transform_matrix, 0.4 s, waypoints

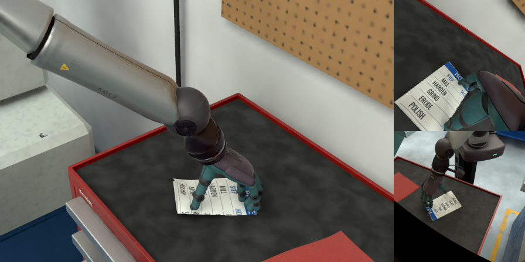R 393 -338 24, -10 16 -98, 46 -87 -19, 86, tips 15 -3 125, 21 97 127, 4 100 125, -13 97 122, -28 98 106. Camera -317 -375 720, 79 9 -60, 12 -99 1
matrix: 0.881 0.463 -0.101 0.393 0.473 -0.867 0.157 -0.338 -0.015 -0.186 -0.982 0.024; gripper: 0.086; thumb: 0.015 -0.003 0.125; index: 0.021 0.097 0.127; middle: 0.004 0.100 0.125; ring: -0.013 0.097 0.122; little: -0.028 0.098 0.106

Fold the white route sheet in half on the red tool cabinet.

matrix: 0.881 0.465 -0.090 0.394 0.473 -0.870 0.141 -0.339 -0.013 -0.167 -0.986 0.018; gripper: 0.081; thumb: 0.015 0.001 0.125; index: 0.021 0.096 0.125; middle: 0.004 0.094 0.125; ring: -0.013 0.090 0.122; little: -0.027 0.092 0.108
